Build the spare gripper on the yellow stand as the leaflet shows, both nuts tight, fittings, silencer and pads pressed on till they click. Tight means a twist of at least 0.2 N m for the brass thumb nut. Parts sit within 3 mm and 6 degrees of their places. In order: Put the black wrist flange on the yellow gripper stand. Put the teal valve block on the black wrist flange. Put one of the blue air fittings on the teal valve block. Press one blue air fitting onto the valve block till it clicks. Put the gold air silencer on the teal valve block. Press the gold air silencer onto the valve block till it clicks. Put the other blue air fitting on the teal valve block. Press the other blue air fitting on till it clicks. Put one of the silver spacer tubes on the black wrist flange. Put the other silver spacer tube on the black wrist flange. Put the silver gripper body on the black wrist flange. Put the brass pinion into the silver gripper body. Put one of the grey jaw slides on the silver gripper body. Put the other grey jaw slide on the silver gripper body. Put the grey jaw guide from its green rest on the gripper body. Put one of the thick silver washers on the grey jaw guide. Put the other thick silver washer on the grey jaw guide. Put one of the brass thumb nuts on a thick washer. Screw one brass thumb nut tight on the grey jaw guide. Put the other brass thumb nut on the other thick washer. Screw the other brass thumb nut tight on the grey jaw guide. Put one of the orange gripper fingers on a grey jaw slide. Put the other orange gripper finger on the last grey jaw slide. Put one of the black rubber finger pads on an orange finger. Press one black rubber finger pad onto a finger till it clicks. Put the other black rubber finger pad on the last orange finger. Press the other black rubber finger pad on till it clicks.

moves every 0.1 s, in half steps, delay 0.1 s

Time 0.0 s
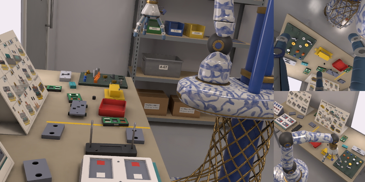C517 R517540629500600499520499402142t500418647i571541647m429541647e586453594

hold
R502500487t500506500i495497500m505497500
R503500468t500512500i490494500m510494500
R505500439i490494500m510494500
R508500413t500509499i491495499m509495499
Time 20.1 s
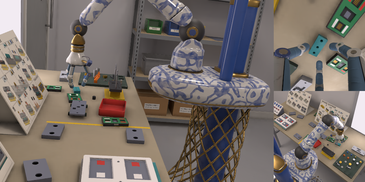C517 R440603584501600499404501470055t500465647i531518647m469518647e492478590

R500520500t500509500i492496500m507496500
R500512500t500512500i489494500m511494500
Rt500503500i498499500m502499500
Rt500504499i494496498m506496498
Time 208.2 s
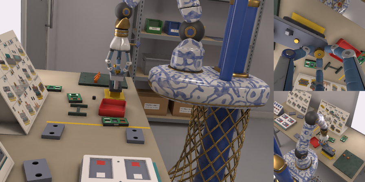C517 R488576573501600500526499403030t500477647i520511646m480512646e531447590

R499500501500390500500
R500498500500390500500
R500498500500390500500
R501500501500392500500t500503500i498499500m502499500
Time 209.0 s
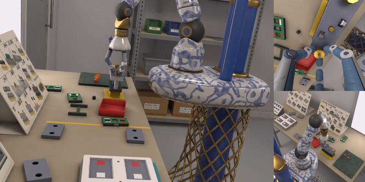C517 R488576573501600500600499508023t500481647i517510647m483510647e530448598

Rt500502499i498499499m502499499
R501500499500508500500t500505497i494496497m506496497
R500500500500530500500t500509496i491494495m510495495
R500500500500554500500t500510496i490494495m510494495
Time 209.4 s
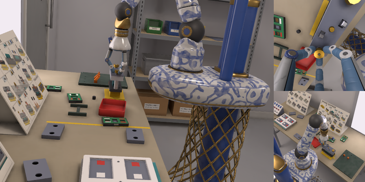C517 R488576573501600500600499498021t500482646i516509646m484510646e530448597

R500500500500580500500m510493495
R500500500500602500500i489495495
R500500500500610500500m509493495
R500500500500610500500m509492495
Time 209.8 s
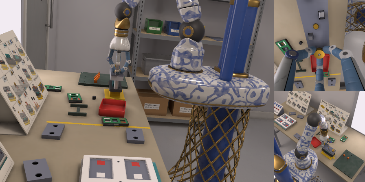C517 R488576573501600500574499432020t500482646i516509646m485510646e531447593

R500500500500610500500
R500500500500612500500
R500500500500612500500
R500500500500610500500
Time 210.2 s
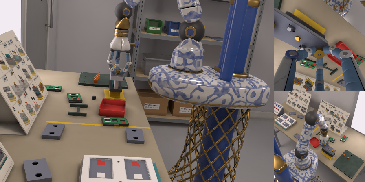C517 R488576573501600499487499401020t500482646i516509646m485510646e532447588

R500500500500612500500
R500500500500610500500
R500500500500610500500
R501500501500610500500
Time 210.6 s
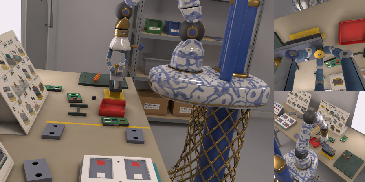C517 R488576573500600499417500445020t500483646i516509646m485510646e532446584

R501500501500612500500
R500500500500610500500
R500500500500610500500
R501500501500610500500
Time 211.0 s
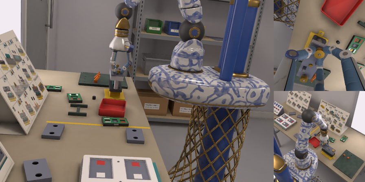C517 R488576573500600500401500516020t500483646i516509646m485510646e533446581

R501500501500612500500t500508497m508491495
R501500501500612500500
R501500501500612500500
R501500501500610500500
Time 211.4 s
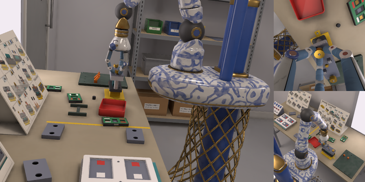C517 R487576573500600500448500585020t500482647i516509646m485509646e533446578

R501500501500610500500
R501500499500610500500
R501500499500610500500
R501500499500608500500
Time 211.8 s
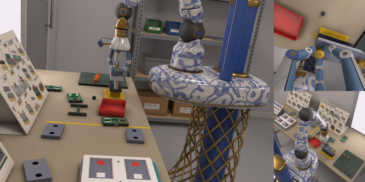C517 R487576573500600500540500592020t500482647i516509646m485509646e534446574

R501500499500592500500
R501500499501570499500
R500500500501538499500
R500500500500512500500
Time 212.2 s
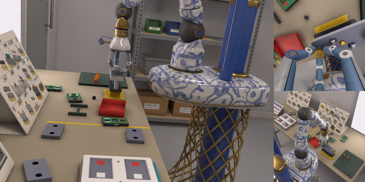C517 R487576573501600500574499567020t500482647i516509646m485509646e534447571

hold
hold
hold
R501500499500498500500t500506497i492496496m506494496
R501500499500494500500t500502499i497499499m502498499
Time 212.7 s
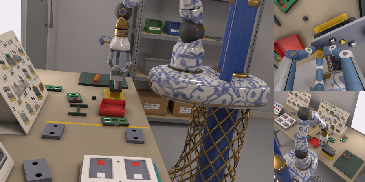C517 R487576573500600500574500567020t500482647i516509646m485509646e534447571

R500500500500470500500t500499500i501500500m499500500
R500500500500442500500t500499500i501501500m499501500
R501500499500416500500t500498500i502501500m499501500
R500500500500398500500t500498500i502501500m498502500
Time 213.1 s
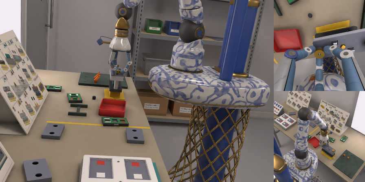C517 R488576573500600500542500591024t500480647i517511647m483510646e534446573

R501498501500388500500t500497500i503501500m497502500
R500498500500388500500i502501500
R500500500500388500500t500498500
R499500501500388500500
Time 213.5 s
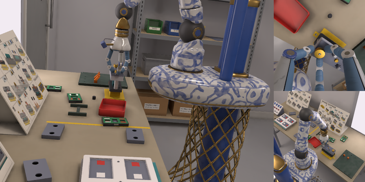C517 R488576573500600500449500586030t500477647i520512647m480512646e533446577

R500500500500388500500
R500500500499388499500
R500498500499388499500e497500524
R500498500500390500500
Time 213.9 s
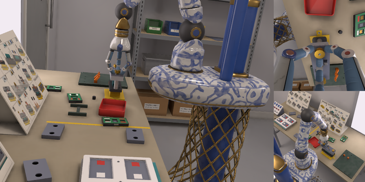C517 R488576573501600500401501517030t500477647i520512647m480512646e533446581

R501500501500388500500
R500500500500388500500
R500500500500390500500
R500500500500390500500
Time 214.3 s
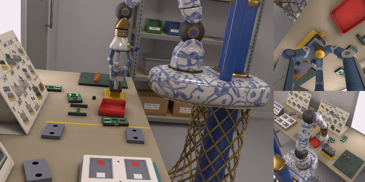C517 R488576573501600500417500445030t500477647i520512647m480512646e532446584

R500500500500388500500
R500500500500386500500
R500500500500388500500
R500500500500388500500
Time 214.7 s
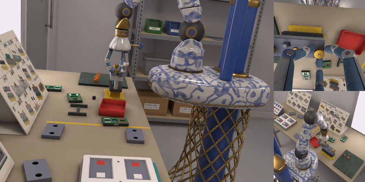C517 R488576573501600500499500400030t500477647i520512647m480512646e532447588

R500500500500390500500
R500500500500390500500
R500500500500388500500
R500498500500388500500
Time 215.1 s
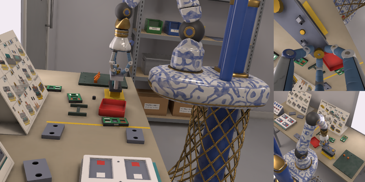C517 R488576573501600499575499434030t500477647i520512647m480512646e531447592

R500498500500388500500e495506531
R500500500500390500500t500504499i498498500m502498500
R499500501500408500500t500506499i496497500m504497500
R500500500500430500500t500506500i496497500
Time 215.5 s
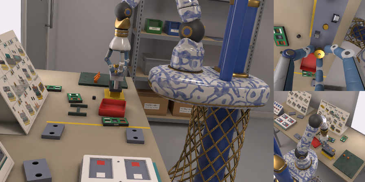C517 R488576573501600500600499498026t500480646i518510647m481511647e530449598

R500500500500462500500t500505500i495498500m504498500
Rt500499500i499500500m504498500
R501500499500502500500t500503498i496498498m504498498
R503500500500508500500t500506497i492495496m508496496
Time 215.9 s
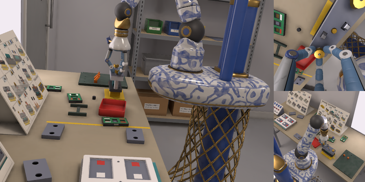C517 R488576573501600500599499513022t500481647i517509647m484509647e529449599

R500500500500528500500t500510496i488493494m511494494
R500500500500556500500
R500500500500584500500
R500500500500602500500
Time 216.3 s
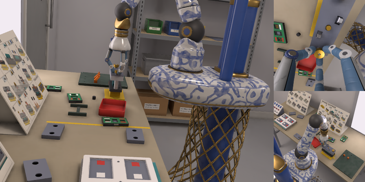C517 R488576573501600500597499474020t500482646i516508647m485509646e530448596

R500500500500610500500
R500500500500612500500
R500500500500612500500
R500500500500612500500
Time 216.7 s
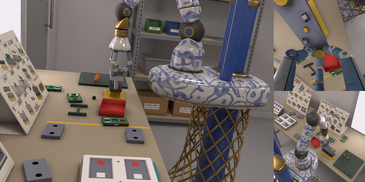C517 R488576573501600499544499410020t500482646i516508647m485509646e531447591

R500500500500612500500i488495494m509493494
R500500500500610500500
R500500500500612500500
R500500500500612500500
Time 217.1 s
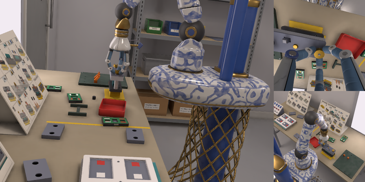C517 R488576573501600499450500413020t500482646i516508646m484509646e532447587

R500498500500612500500
R500498500500612500500
R500500500500612500500
R500500503500612500500
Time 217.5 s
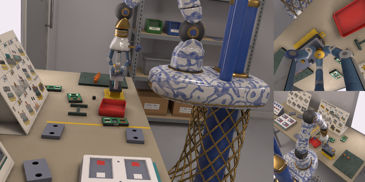C517 R488576573501600500404500471020t500482646i516509646m484509646e532446583

R501498501500612500500i489495495m509492495
R500498500500612500500
R501500501500612500500
R501500501500612500500
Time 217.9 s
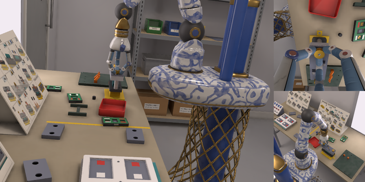C517 R488577573501600500416501554020t500482646i516509646m484509646e533446580

R501500501500612500500
R501500501500612500500
R501500501500612500500
R501500501500612500500
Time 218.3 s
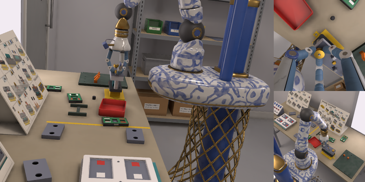C517 R487577573500600499497501600020t500482646i516509646m484509646e533446576

R501500501501612499500
R503500500501608499500
R501500499500592500500
R501500499500570500500
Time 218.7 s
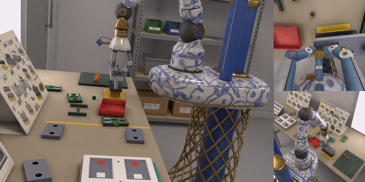C517 R487577573501600500562500579020t500482646i516509646m484508646e534447573

R501500499500540500500
hold
hold
Rt500507497i492496496m507495497
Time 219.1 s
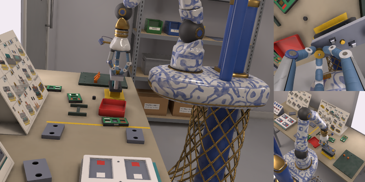C517 R487577573500600500575500566020t500482646i516509646m484508646e534447572

R501498499501492499500t500502499i497499499m502498499
R501498499501468499500t500499500i501500500m499500500
R501500499500442500500t500499500i501501500m499501500
R500500500499416501500t500498500i502501500m498501500
